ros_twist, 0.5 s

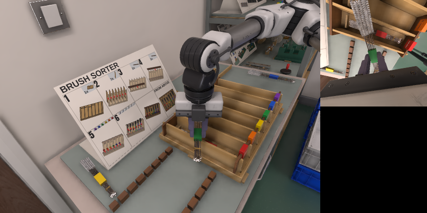R 602 120 940, 0 0 -100, -85 -53 0, 21. Base. Camera 404 451 1308, 58 -58 -58, -75 -65 -10

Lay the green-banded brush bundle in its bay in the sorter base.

twist: {linear: {x: -0.006, y: -0.123, z: 0.000}, angular: {x: 0.00, y: -0.01, z: 0.71}}
gripper: {position: 0.000}
cmd_vel: {linear: {x: 0.000, y: 0.000}, angular: {z: 0.000}}
